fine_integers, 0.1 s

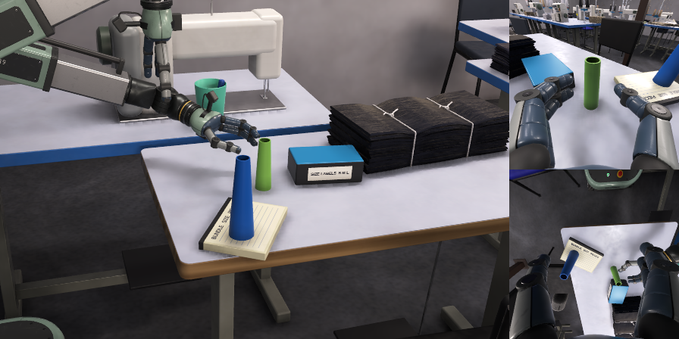R 528 -182 322, 0 0 -100, 0 100 0, 126, tips 0 -75 146, 12 74 147, -12 74 147. L 748 -37 105, 64 -73 -24, -75 -66 0, 60, tips 0 39 146, 12 -38 147, -12 -39 147. Camera 331 -1423 744, 28 85 -44, 96 -29 3
52778,-18159,32192,-1,-31414,4,12610,0,-7487,14559,1152,7361,14675,-1151,7361,14675,74793,-3733,10454,19481,-8821,15282,5989,0,3854,14556,1152,-3830,14666,-1152,-3860,14664

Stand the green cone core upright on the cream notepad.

52790,-18161,32185,1,-31414,2,12610,0,-7487,14560,1152,7360,14675,-1151,7360,14675,77332,-6426,9519,19485,-8806,15291,5494,0,3499,14554,1152,-3482,14666,-1151,-3513,14664
